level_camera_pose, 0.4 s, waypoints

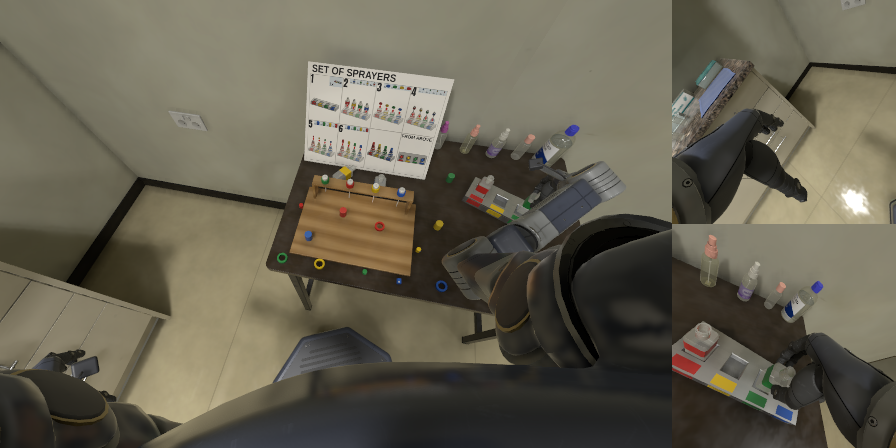R 566 642 425, 0 100 0, 59 0 80, 29, tips 15 25 124, 24 68 125, 7 69 125, -10 43 56, -22 42 51. L -453 578 -13, 0 100 0, 79 0 -61, 96, tips 15 12 123, 21 -106 124, 4 -106 125, -13 -107 122, -28 -104 102. Base. Camera 743, 0 88 47, 100 0 0
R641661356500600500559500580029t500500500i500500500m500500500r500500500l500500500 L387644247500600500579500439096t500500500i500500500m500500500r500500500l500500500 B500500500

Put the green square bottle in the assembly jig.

R641661356500600501558499581014t502524493i498488497m500489496l501500500
